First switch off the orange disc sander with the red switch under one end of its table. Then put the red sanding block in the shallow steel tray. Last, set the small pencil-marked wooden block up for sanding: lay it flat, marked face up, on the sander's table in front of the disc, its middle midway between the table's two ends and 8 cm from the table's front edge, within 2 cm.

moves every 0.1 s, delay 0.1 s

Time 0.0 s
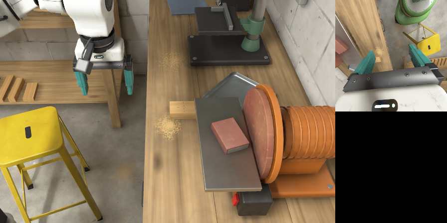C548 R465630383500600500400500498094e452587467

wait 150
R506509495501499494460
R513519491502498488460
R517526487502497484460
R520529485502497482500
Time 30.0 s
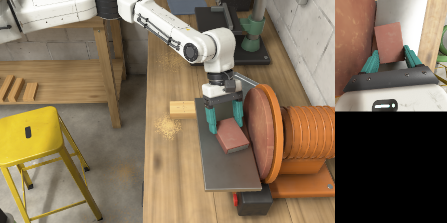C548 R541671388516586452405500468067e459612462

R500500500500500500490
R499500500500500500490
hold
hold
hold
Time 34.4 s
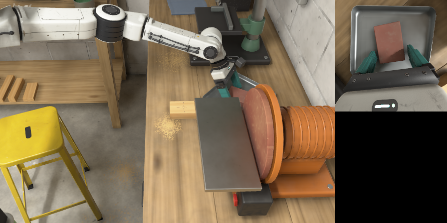C548 R563709461544587476452500412086e455635465

hold
R496489503
R490479505
R481473504500498500500
R474475499500496501500
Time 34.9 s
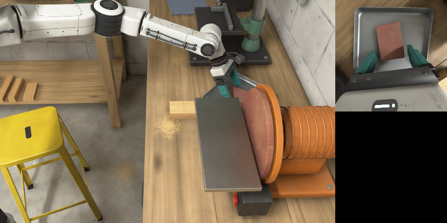C548 R559702463544587477453500412086e449629476

R466481492500492503500
R459490484500488504500
R454496478501486505500
R453496476501486505500
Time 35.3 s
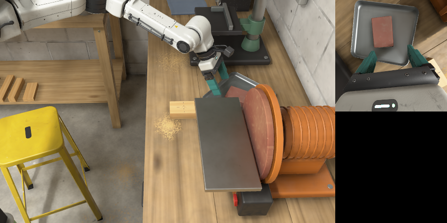C548 R545697458543589483465500406086e439618491

R453495475500486505500
R453496475500485506500
R454496476501485506500
R456496477501486505500
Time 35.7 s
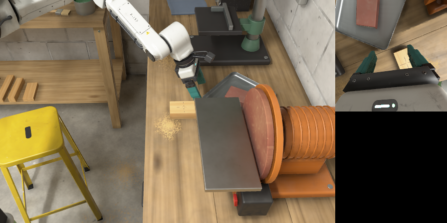C548 R524695448539592493486499401086e433613497

R464496482501489504500
R474497486501492503500
R486498491500495502500
R495499496500498501500
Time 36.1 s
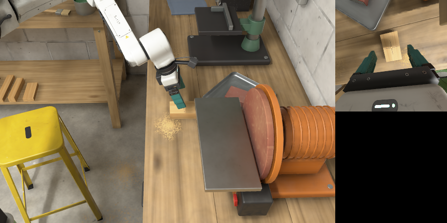C548 R510693441535594500501500400086e431612498

hold
hold
hold
hold
hold
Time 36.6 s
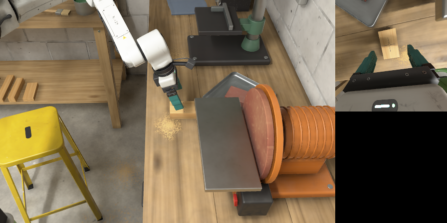C548 R510693441535594501502500400086e431612498

R503507502500499500500
R506516504
R508522504500498500500
R508523503
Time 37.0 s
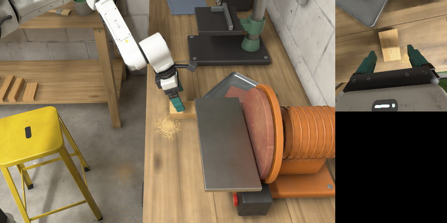C548 R513700442534594501504500400086e432617497

R508522502
R507520501
R507517501500500500500
R506515500
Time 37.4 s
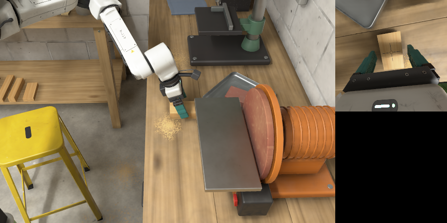C548 R515708443534594501504500400086e434623495

R503508500
hold
hold
R500500500500500500460
R500500500500500500460
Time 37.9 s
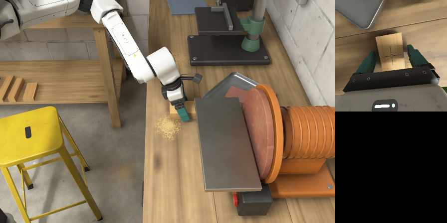C548 R516710443534594501504500400086e435625494

R500500500500500500460
hold
hold
R500499500500500500460
R500499499500500500460e501497499
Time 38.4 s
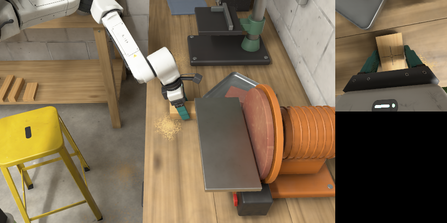C548 R516710443534594501504500400061e435625494

R500500500500500500460e503496498
R500500500500500500490e500498500
R500500500500500500490
R500500500500500500490
